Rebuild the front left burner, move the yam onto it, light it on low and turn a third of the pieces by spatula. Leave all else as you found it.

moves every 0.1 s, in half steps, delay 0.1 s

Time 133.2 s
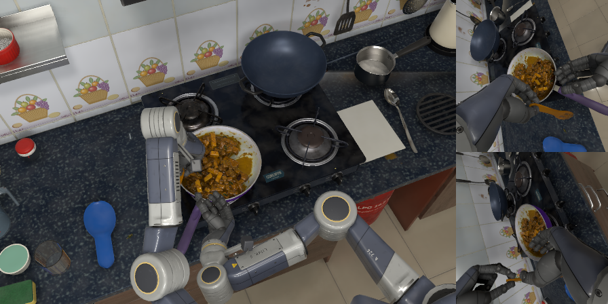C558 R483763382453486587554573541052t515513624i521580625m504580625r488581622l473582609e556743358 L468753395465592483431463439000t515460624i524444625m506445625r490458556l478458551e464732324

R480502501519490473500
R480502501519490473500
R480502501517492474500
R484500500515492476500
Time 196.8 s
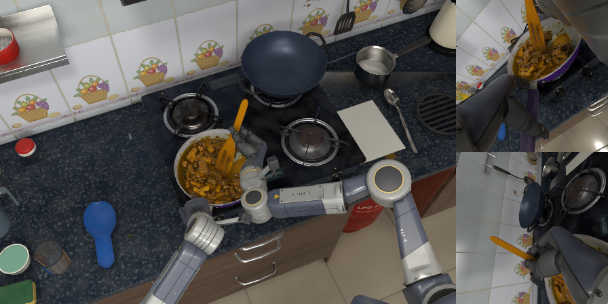C558 R502760430437489577565547560000t516536624i521550626m503550625r488550621l473552609e586731372 L481792377501600500527500404089t517506625i523401626m506401626r491460563l479461558e439762292

R520508518505488505500i498477488m501490494r501495497l500499500 L502498500507502477500
R511512519506484499500 L502498500509502473500
R509516519506486497500 L502498498508502471500
R506520515506490497500t501538480m503489494r500497499l500499500 L502496498508500471500e502532467
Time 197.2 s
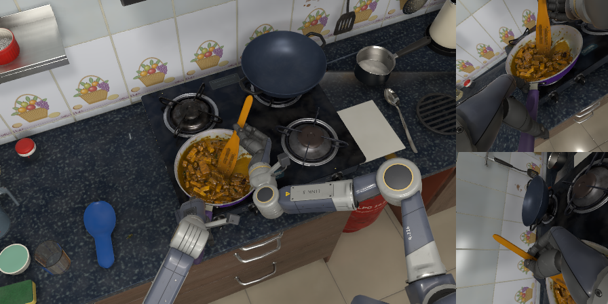C558 R505762434431484570558546568000t516537624i520551626m502549625r488548620l473551609e592732374 L481792377520598505527499404089t517506625i522402627m506401626r491460563l479461558e439768286

R500512500 L502496500509500475500t498499500
R490502483500498500500 L504496499508502481500l500500499
R484494474t500537480m498492496r501496498l500499500 L504496498505502489500t498499500r499500499
R484488474
